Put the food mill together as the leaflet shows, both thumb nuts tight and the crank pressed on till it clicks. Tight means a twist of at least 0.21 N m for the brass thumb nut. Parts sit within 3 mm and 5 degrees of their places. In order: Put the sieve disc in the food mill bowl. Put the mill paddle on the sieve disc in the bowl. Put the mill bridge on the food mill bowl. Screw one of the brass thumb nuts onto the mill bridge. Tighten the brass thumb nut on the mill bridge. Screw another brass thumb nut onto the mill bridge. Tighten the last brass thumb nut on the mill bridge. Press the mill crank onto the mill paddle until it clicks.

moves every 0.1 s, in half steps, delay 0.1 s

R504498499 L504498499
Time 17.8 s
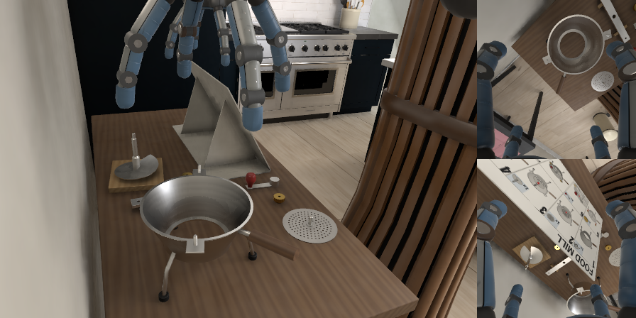C528 R483547492500600500546500411195t500390679i609500679m500609679r391500679e551484572 L495533360500600500454500589195t500610679i610500679m500390679r390500679e590496390

R502498499500504500500
R502498501500510500500
R502498501500516500500
R502496501500518500500
R502496501500518500500
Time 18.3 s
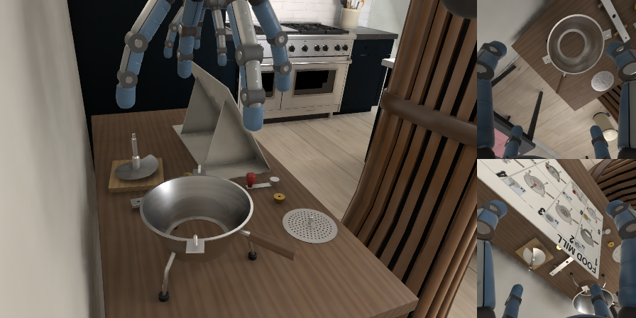C528 R483547492500600500536500407195t500390679i609500679m500609679r391500679e553486570 L495533360501600500454500589195t500610679i610500679m500390679r390500679e590496390

R502496501502520501500
R502496501502522501500
R502498501499524502500
R504498501500524500500
R504496501500526500500
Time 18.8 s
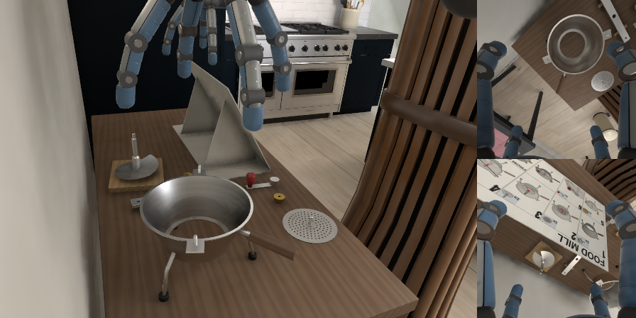C528 R483546493500600500516500401195t500390679i609500679m500609679r391500679e556490566 L495533360501600500454500589195t500610679i610500679m500390679r390500679e590496390

R502496501500526500500
R501496502502528501500
R501496502502530501500
R499496502500530500500
R499498502500530500500
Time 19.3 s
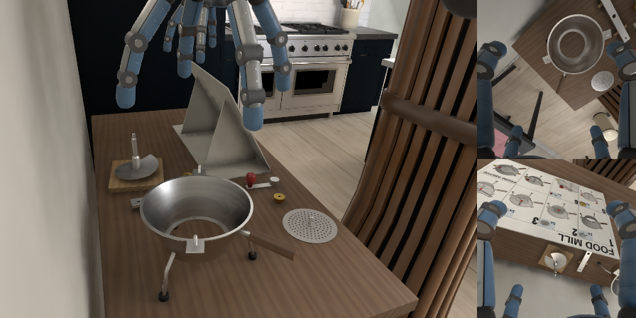C528 R482546493500600500488500401195t500390679i609500679m500609679r391500679e561494560 L495533360501600500454500589195t500610679i610500679m500390679r390500679e590496390

R501498502502530501500
R502496501502530501500
R502496501500530500500
R501496502500532500500
R501496502501532502500
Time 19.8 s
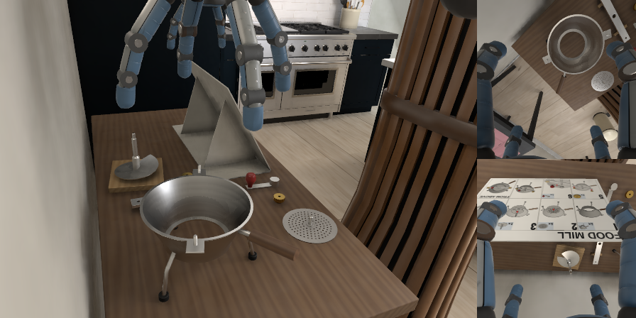C528 R481545494500600500459500409195t500390679i609500679m500609679r391500679e565498553 L495533360501600500454500589195t500610679i610500679m500390679r390500679e590496390

R501496502501532502500
R501498502500532500500
R501498502500532500500
R501496502500532500500
R501496502502532501500
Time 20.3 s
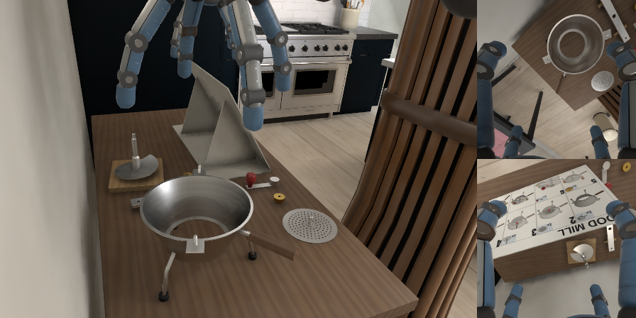C528 R480545495500600500433500426195t500390679i609500679m500609679r391500679e569502545 L495533360501600500454500589195t500610679i610500679m500390679r390500679e590496390

R502496501502532501500
R502496501500530500500e502508471
R501496502500530500500
R501498502500530500500
R502498501500528500500
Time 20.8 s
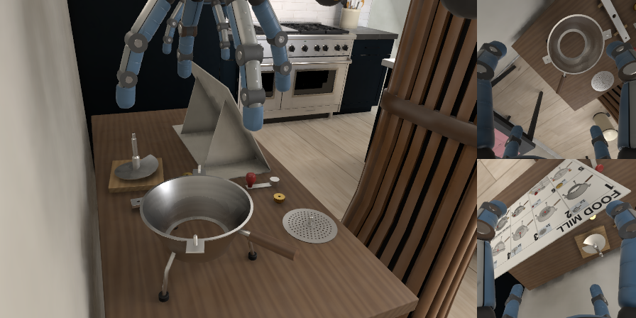C528 R480544496500600500414500449195t500390679i609500679m500609679r391500679e571504538 L495533360501600500454500589195t500610679i610500679m500390679r390500679e590496390

R501496502502526501500
R503496503502526501500
R503496503502526501500
R504498501500526500500
R504498501500524500500
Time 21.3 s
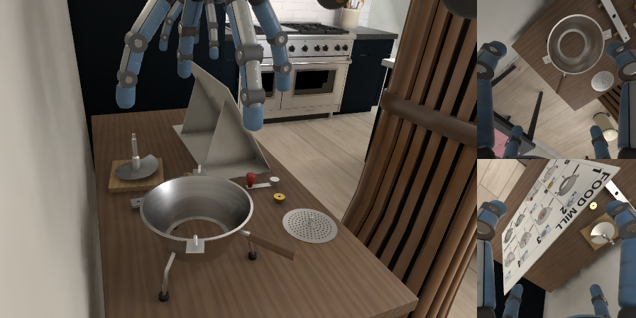C528 R479544497500600500404500472195t500390679i609500679m500609679r391500679e573506532 L495533360501600500454500589195t500610679i610500679m500390679r390500679e590496390

R504498501500522500500
R502496501500520500500
R501496502502518501500
R503498503502516501500
R504498501500516500500
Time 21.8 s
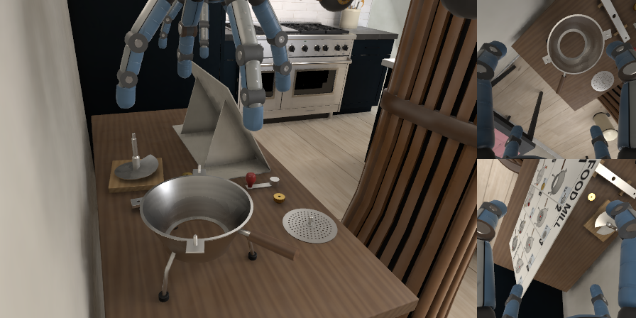C528 R479543498501600501400501491195t500390679i609500679m500609679r391500679e574506527 L495533360501600500454500589195t500610679i610500679m500390679r390500679e590496390

R504498501500512500500
hold
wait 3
R506496500
R508496500
hold
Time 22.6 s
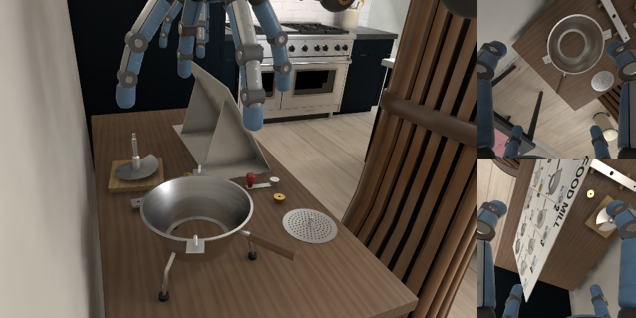C528 R479543498501600501400501496195t500390679i609500679m500609679r391500679e574506527 L495533360501600500454500589195t500610679i610500679m500390679r390500679e590496390

hold
hold
L509504505500506500500t500494500i494500500m500506500r506500500
L517508513500514500500t500489500i489500500m500511500r511500500
L522512516500518500500t500489500i488500500m500512500r512500500
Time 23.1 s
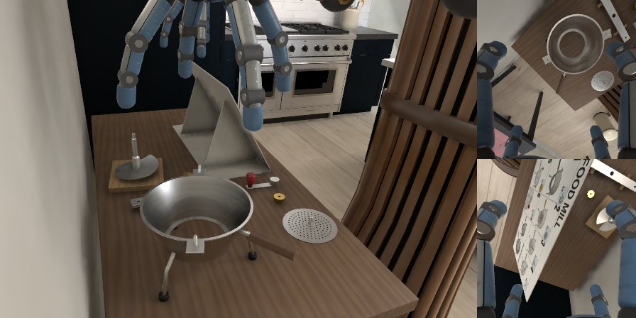C528 R479543498501600501400501496195t500390679i609500679m500609679r391500679e574506527 L496534361501600500457500590192t500606679i606500679m500394679r394500679e592497391

L524514517500520500500t500491500i489500500m500511500r511500500
L526516519500524500500t500494500i489500500m500511500r511500500
L529516522500526500500t500495500i489500500m500511500r511500500
L531520525502526501500t500494500i489500500m500511500r511500500
L530520527502526501500t500493500i489500500m500511500r511500500
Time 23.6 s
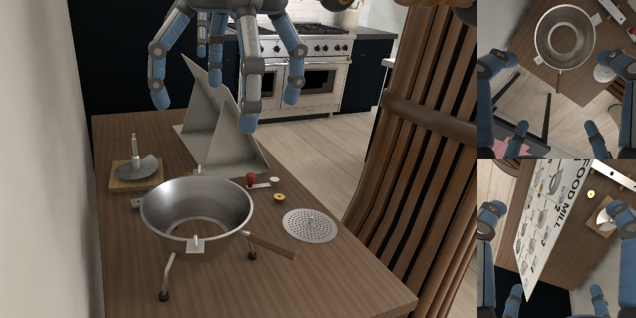C528 R479543498501600501400501496195t500390679i609500679m500609679r391500679e574506527 L502538367500600499478501597160t500592679i587500679m500413679r413500679e600501393

L532520527500528500500t500492500i489500500m500511500r511500500
L531522529500530500500t500492500i488500500m500512500r512500500
L533522530500532500500t500491500i488500500m500512500r512500500
L536522528500532500500t500491500i489500500m500511500r511500500
L536522528500532500500t500491500i495500500m500505500r505500500
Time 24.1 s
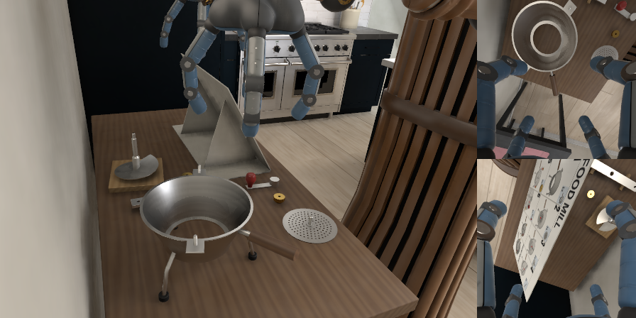C528 R479543498501600501400501496195t500390679i609500679m500609679r391500679e574506527 L510544375500600499506501600129t500579679i570500679m500430679r430500679e610504397

L535524530500534500500t500491500i497500500m500503500r503500500
L538524529502534499500t500490500
L540524529502532499500t500496500i490500499m500510499r510500499
L535524530500532500500i499500500m500501500r501500500
L533526532500534500500t500498500
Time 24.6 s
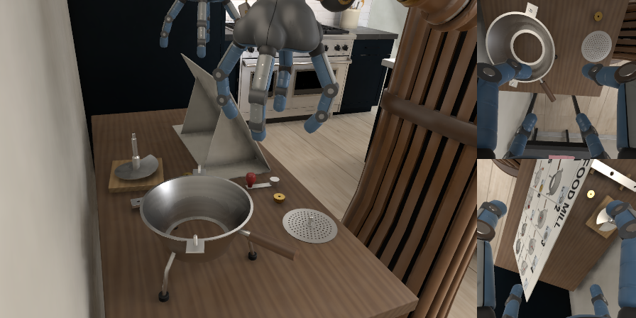C528 R479543498501600501400501496195t500390679i609500679m500609679r391500679e574507527 L519551384500600500537500593109t500567679i561500679m500439679r439500679e621507400

L533524530500534500500
L535520530500532500500
L535520530500530500500
L531520529500530500500
L530520527500530500500
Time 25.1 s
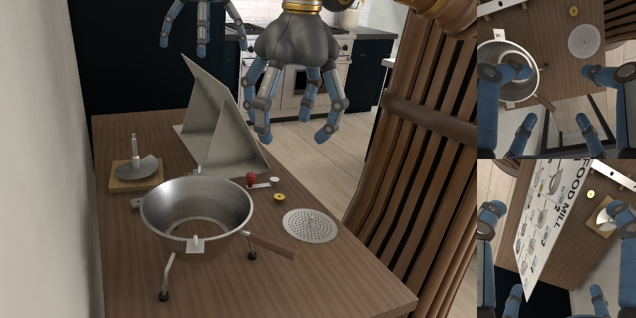C528 R479543498501600501400501496195t500390679i609500679m500609679r391500679e574507527 L527557393500600499564500577110t500565679i564500679m500436679r436500679e631508403

L531520525500528500500
L529518522502526501500
L529518522502526501500
L528516520500522500500
L526514518500520500500
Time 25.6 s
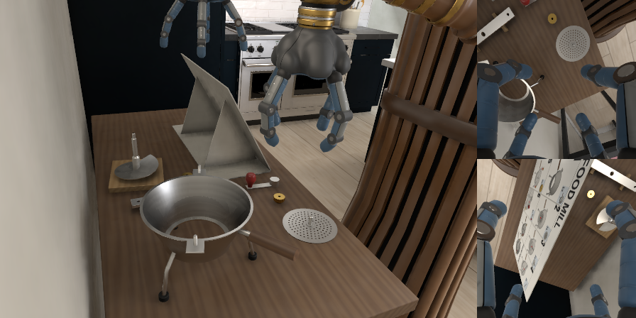C528 R479543498501600501400501496195t500390679i609500679m500609679r391500679e574507527 L534563400500600500582500557110t500565679i564500679m500436679r436500679e639508406

L522512516500518500500
L519510515500516500500
L512504509500510500500
hold
hold
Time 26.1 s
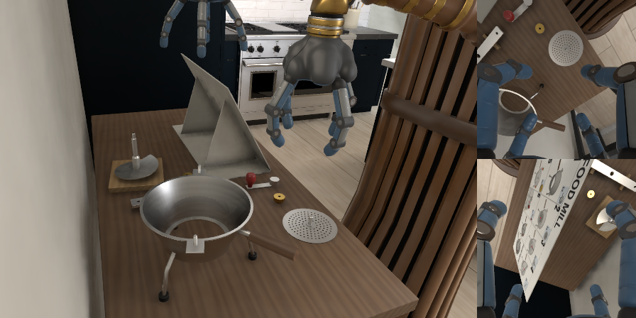C528 R479543498501600501400501496195t500390679i609500679m500609679r391500679e574507526 L539565404500600499589500546110t500565679i564500679m500436679r436500679e643508406

hold
L502500499
hold
L504500499
hold
hold
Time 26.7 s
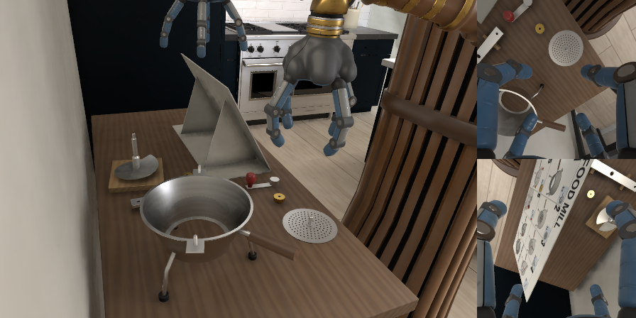C528 R479543498501600501400501496195t500390679i609500679m500609679r391500679e574507526 L539565404500600500589500546110t500565679i564500679m500436679r436500679e643508406

hold
L508512502500508500500t500494500i494500500m500506500r506500500
L513526506500516500500t500488500i489500500m500511500r511500500
L516534511500520500500t500487500i488500500m500512500r512500500
L517536513500522500500t500487500i487500500m500513500r513500500
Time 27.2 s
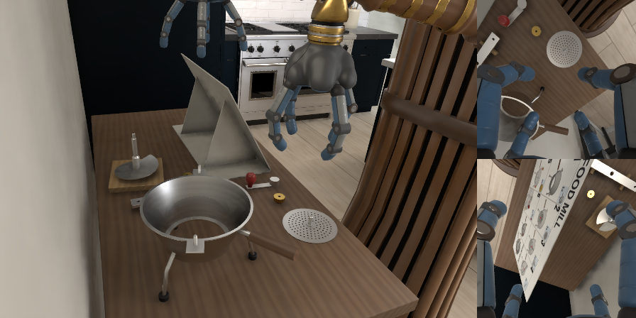C528 R479543498501600501400501496195t500390679i609500679m500609679r391500679e574507526 L540570405500600500593500537090t500554679i556500679m500445679r445500679e645508407

L517542513500526500500t500487500i487500500m500513500r513500500
L518548511501528502500t500487500i487500500m500513500r513500500
L521550514501530502500t500487500i487500500m500513500r513500500
L522550516500532500500t500494500i488500500m500512500r512500500
L521550514500532500500t500495500i494500500m500506500r506500500
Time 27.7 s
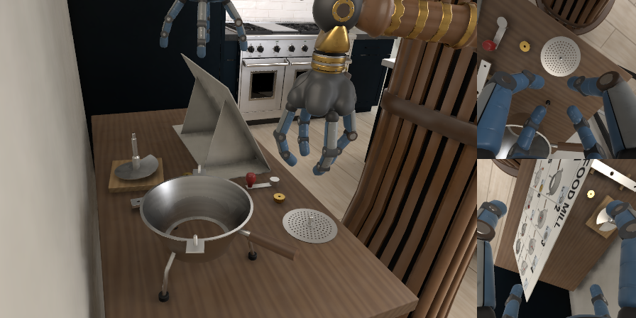C528 R479543498501600501400501496195t500390679i609500679m500609679r391500679e574507526 L545584409500600500599500510052t500535679i537500679m500463679r464500679e649507407

L520550510499530502500t500497499i497500499m500503499r503500499
L515550506499530502500t500493498i493500497m500507497r507500497
L511550505500530500500t500499500i498500500m500502500r502500500
L507546504502526501500
L506542502501524502500i502500501m500498501r498500501
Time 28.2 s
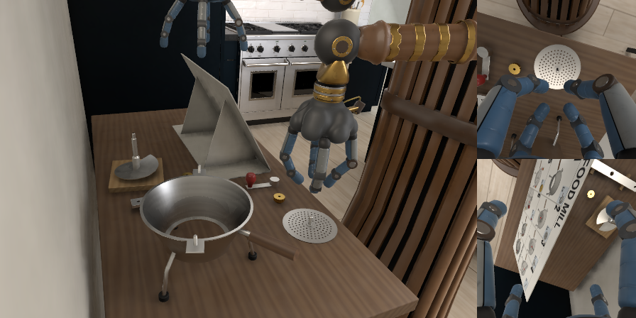C528 R479543498501600501400501496195t500390679i609500679m500609679r391500679e574507526 L548598412500600500598500482043t500531679i531500679m500469679r469500679e650507406

L506536502499522502500t500501500
L504530501500516500500
L502516501500508500500
hold
hold
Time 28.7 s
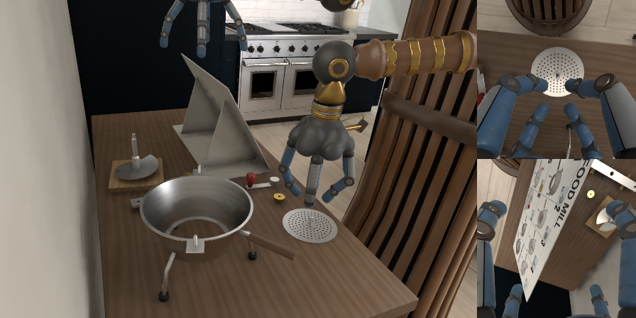C528 R479543498501600501400501496195t500390679i609500679m500609679r391500679e574507526 L548604412500600500595500470045t500532679i532500679m500468679r468500679e649507406

hold
hold
L504508499t500497500i497500500m500503500r503500500
L506516500t500492500i492500500m500508500r508500500
L509522498t500488500i488500500m500512500r512500500
L511526497t500497499i495500498m500505498r505500498
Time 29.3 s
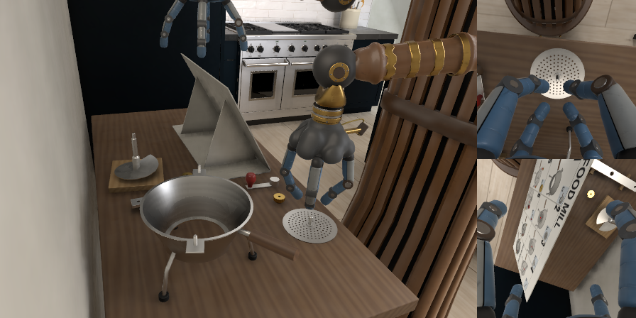C528 R479543498501600501400501496195t500390679i609500679m500609679r391500679e574507526 L549607412500600500595500470031t500525679i526500679m500474679r474500679e649507406

L509530498t500499500i498500500m500502500r502500500
L508534500t500499500i499500500m500501500r501500500
L506532500t500493498i492500497m500508497r508500497
L504530501t500498500i498500500m500502500r502500500
L502530501t500499499i498500499m500502499r502500499
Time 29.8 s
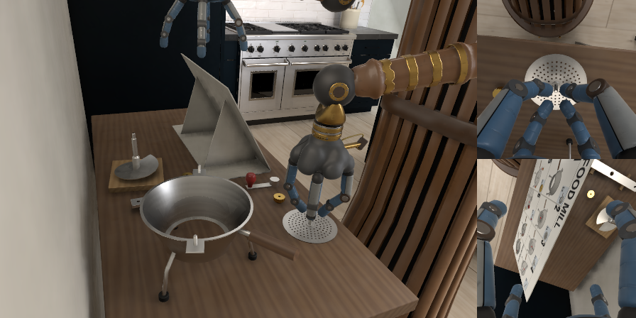C528 R479543498501600501400501496195t500390679i609500679m500609679r391500679e574507526 L550616412500600500595500470019t500519678i519500677m500481677r481500677e647508406

L504528499t500495497i492500496m500508496r508500496
L504522499t500500501i501500500m500499500r499500500
L502518499t500497499i495500498m500505498r505500498
L502510499t500494496i491500495m500509495r509500495
Lt500491495i487500494m500513494r513500494
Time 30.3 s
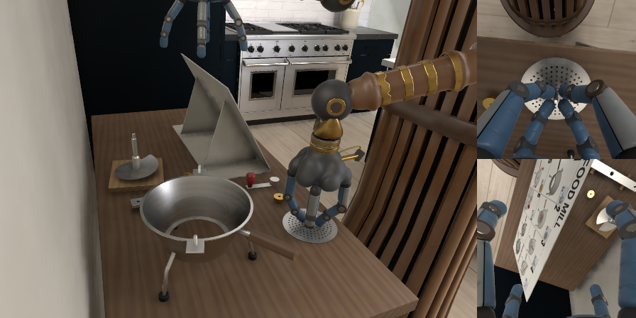C528 R479543498501600501400501496195t500390679i609500679m500609679r391500679e574507526 L550622412500600500595500470009t500515676i514500675m500487674r487500674e645508406

Lt500505503i506500504m500493504r493500504
Lt500503502i502500501m500497502r497500501
Lt500497498i494500496m500505497r505500496
Lt500489494i485500491m500515491r515500491
hold
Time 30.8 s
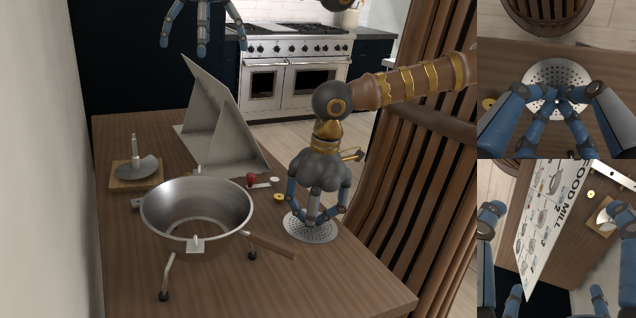C528 R479543498501600501400501496195t500390679i609500679m500609679r391500679e574507526 L550622412500600500595500470004t500513675i512500674m500489674r488500673e645508406

Li489500494m500509495r511500495
Lt500494497
Lr511500494
Lm500509494
hold
Li489500493
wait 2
L502494501
L501488502m500509495
L501484502
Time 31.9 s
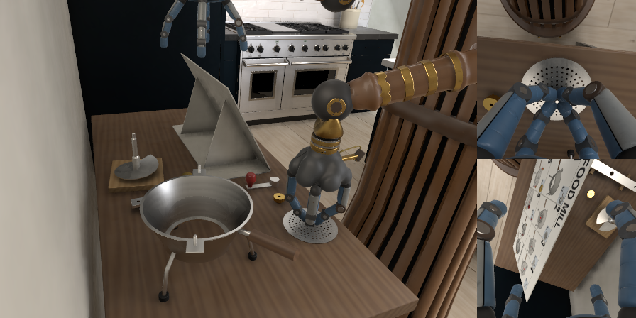C528 R479543498501600501400501496195t500390679i609500679m500609679r391500679e574507526 L550621412500600500595500470003t500513675i511500674m500490674r489500674e645508406

L504482501
L504480501r511500493
L502476501
L501476498
L499478498
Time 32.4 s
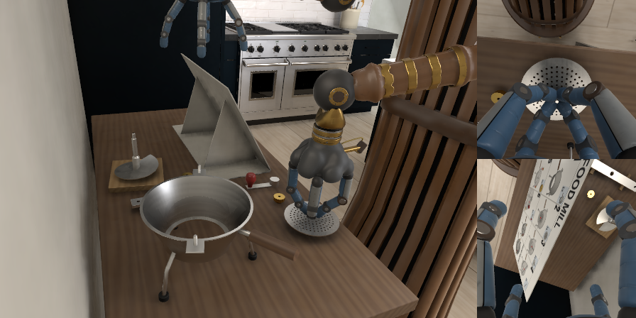C528 R479543498501600501400501496195t500390679i609500679m500609679r391500679e574507526 L550615412500600500595500470003t500513675i511500674m500490674r489500674e648508406

L499478496
L499478496
L497480497
L496482499
L498484499
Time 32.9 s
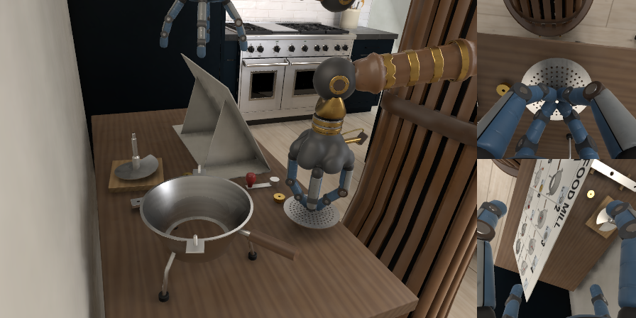C528 R479543498501600501400501496195t500390679i609500679m500609679r391500679e574507526 L549611412500600500595500470003t500513675i511500674m500490674r489500674e648507406

L499488498
hold
hold
hold
L499488498500502500500m500508495
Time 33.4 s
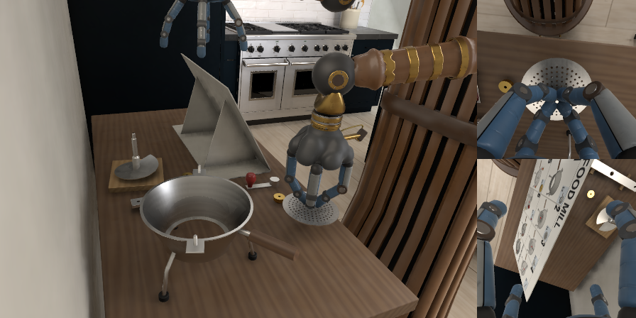C528 R479543498501600501400501496195t500390679i609500679m500609679r391500679e574507526 L548609412500600500595500470003t500513675i511500674m500490674r489500674e648507406

L493476496500504500500
L489468495500504500500r512499492
L488466492500506500500
L486462490500506500500
L486460490500506500500
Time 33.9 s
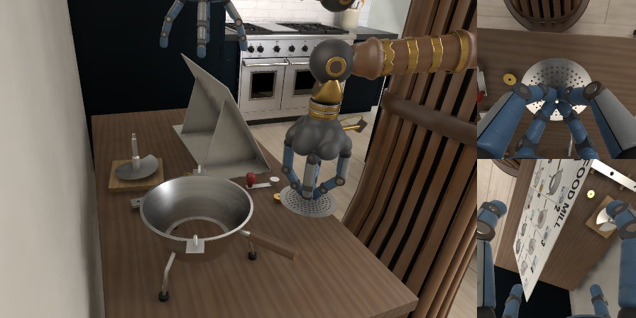C528 R479543498501600501400501496195t500390679i609500679m500609679r391500679e574507526 L545601410500600500594500466003t500513675i511500674m500490674r489500674e647508406

L484456489500506500500r511500493
L484454489500506500500
L482452491500506500500
L480452490500506500500
L477454485500506500500
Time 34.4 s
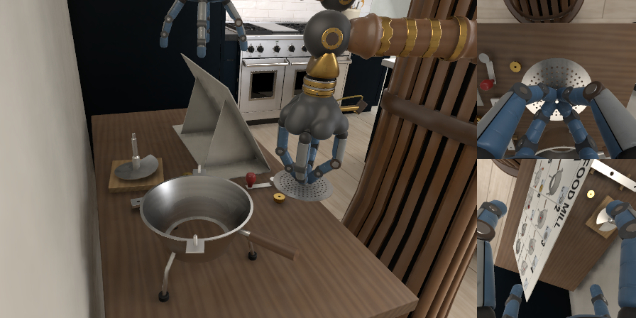C528 R479543498501600501400501496195t500390679i609500679m500609679r391500679e574507526 L540589407500600500592500460003t500513675i511500674m500490674r489500674e644508405

L474456482500508500500
L467458483500508500500
L463460484500508500500
L460468481500508500500
L454476479500508500500
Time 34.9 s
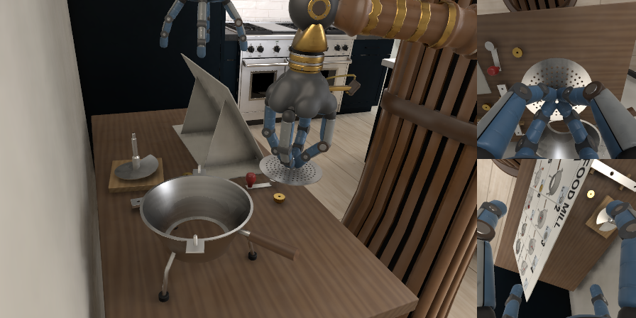C528 R479543498501600501400501496195t500390679i609500679m500609679r391500679e574507527 L530579403500600500589500454003t500513675i511500674m500490674r489500674e635508404

L451482476500508500500
L451486474500506500500
L451486474500506500500
L449484474500508500500
L451486474500508500500r512500492
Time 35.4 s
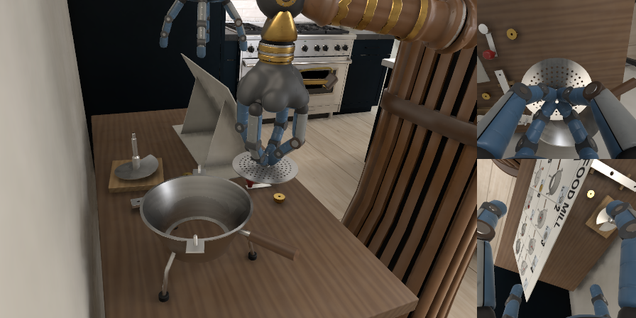C528 R479543498501600501400501496195t500390679i609500679m500609679r391500679e574507527 L516575396500600500585500447003t500513675i511500674m500490674r489500674e620507402

L451490474499508502500
L453494475499506502500
L454496477499506502500
L456498478499506502500
L459498476500506500500
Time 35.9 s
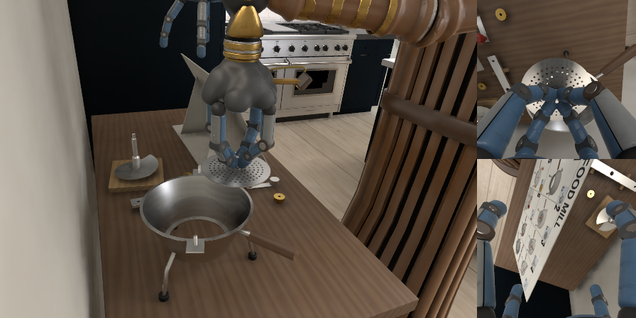C528 R479543498501600501400501496195t500390679i609500679m500609679r391500679e574506527 L502574389500600500581500442003t500513675i511500674m500490674r489500674e607503399

L463498477500506500500
L464498480499506502500
L468500481499506502500
L472500482499506502500
L476498483499504502500t501494497
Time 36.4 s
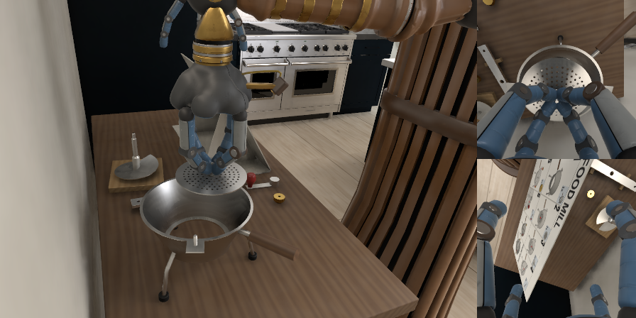C528 R479543498501600501400501496195t500390679i609500679m500609679r391500679e574506527 L492575383500600500578500437003t500513675i511500674m500490674r489500674e596500396

L481498486t501494497
L488498491500502500500
Lt501494496
L502496499499500502500t501494496
Lt501494496
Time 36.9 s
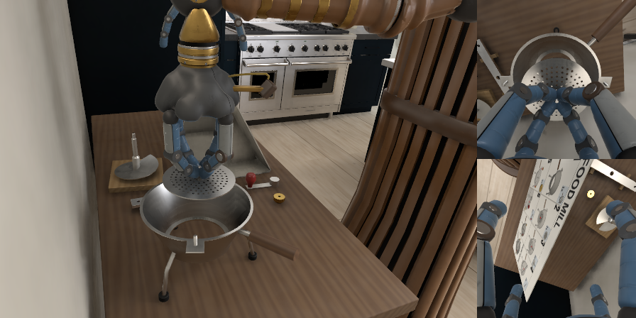C528 R479543498501600501400501496195t500390679i609500679m500609679r391500679e574506527 L489575381500600500577500436003t500512675i511500674m500490674r489500674e592498395

hold
hold
Lt501494497
L504504499t501494497
L504512499
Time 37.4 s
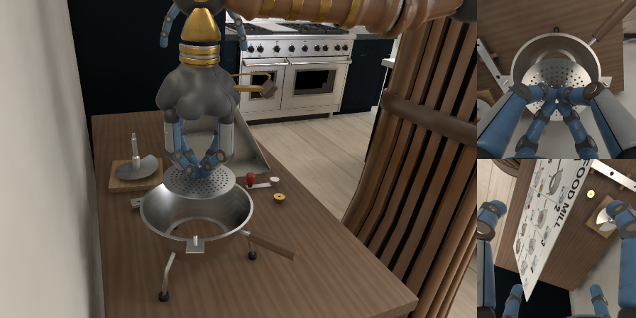C528 R479543498501600501400501496195t500390679i609500679m500609679r391500679e574506527 L489575382500600500577500436003t500512675i511500674m500490674r489500674e593498396

L504520499t501494496
L502524499t501494496
L500530500t501494496
L500534500t501494496
L502538501t501494496
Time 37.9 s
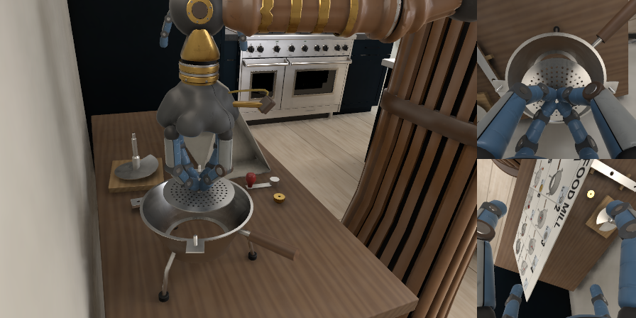C528 R479543498501600501400501496195t500390679i609500679m500609679r391500679e574506527 L488584382500600500577500436003t500512675i511500674m500490674r489500674e591498395

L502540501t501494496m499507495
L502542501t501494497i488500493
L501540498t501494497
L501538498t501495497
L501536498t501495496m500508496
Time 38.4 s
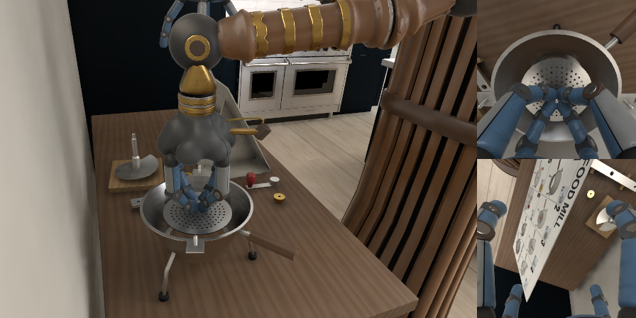C528 R479543498501600501400501496195t500390679i609500679m500609679r391500679e574506527 L488596382500600500577500436003t500512675i511500674m500489674r489500674e588496395

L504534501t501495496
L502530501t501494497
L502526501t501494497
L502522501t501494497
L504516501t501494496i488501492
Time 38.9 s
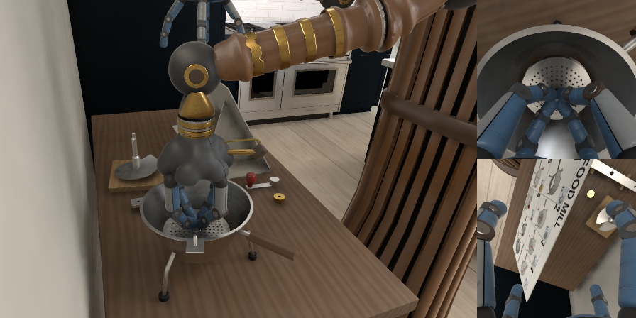C528 R479543498501600501400501496195t500390679i609500679m500609679r391500679e574506527 L488605382500600500577500436001t500511674i509500673m500491674r492500672e583494394

Lt500494497i490500494m500509494r508500496
L504500499t500506504i508499505m500493505r490500506
Lt500503504i510499506m500496505r489500506
Lt500501504m500498504r490499505
Lt500505501i505500502m500494501
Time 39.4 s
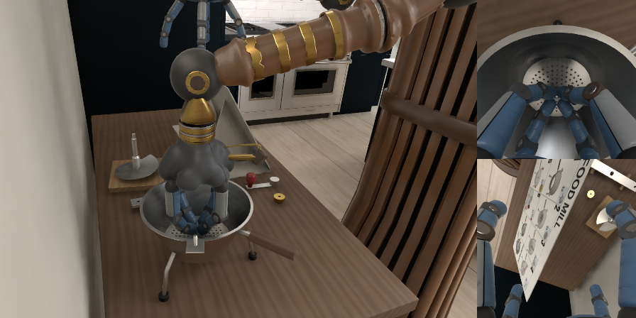C528 R479543498501600501400501496195t500390679i609500679m500609679r391500679e574506527 L488606382500600500577500436010t500515679i517500678m500486679r482500678e583493394

hold
Lm500495500
Li501500500
L502488499t500505500i505500500m500495500r495500500
L504472499t500510500i511500500m500489500r490500500
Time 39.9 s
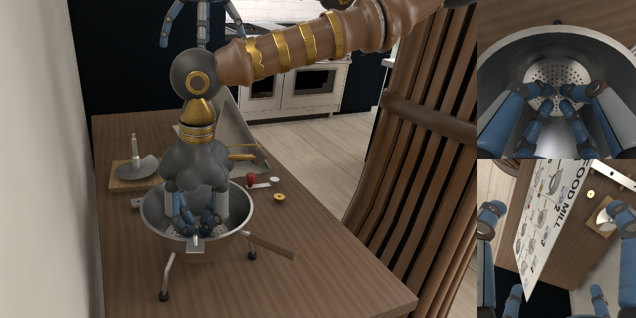C528 R479543498501600501400501496195t500390679i609500679m500609679r391500679e574506527 L488605382500600500577500436022t500521679i520500679m500480679r479500679e584494394

L504456499t500514500i514500500m500486500r486500500
L506450500i511500500
L504444499
L506440500
L507436498
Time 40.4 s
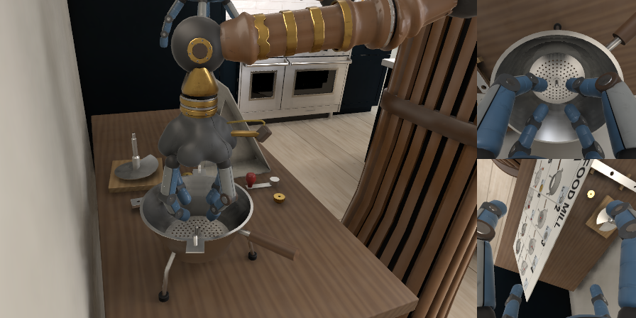C528 R479543498501600501400501496195t500390679i609500679m500609679r391500679e574506527 L488591382499600500577500436049t500535679i534500679m500466679r466500679e590497395

L512436495
L525446492501498498500
L539458492501496498500
L557472489501492498500
L573482485500488500500
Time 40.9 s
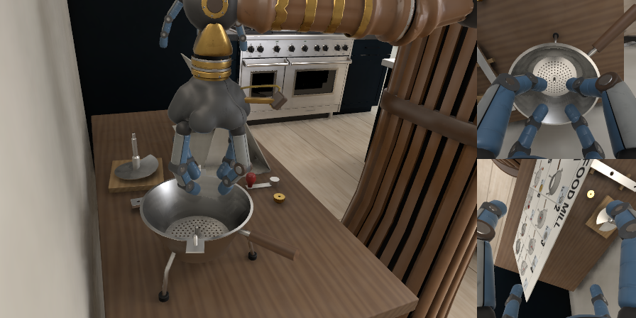C528 R479543498501600501400501496195t500390679i609500679m500609679r391500679e574506527 L496578380499600500579500439049t500535679i534500679m500466679r466500679e600501396

L582490481500486500500
L585492478501486498500
L585494478501486498500
L584496479501486498500
L582496481501486498500
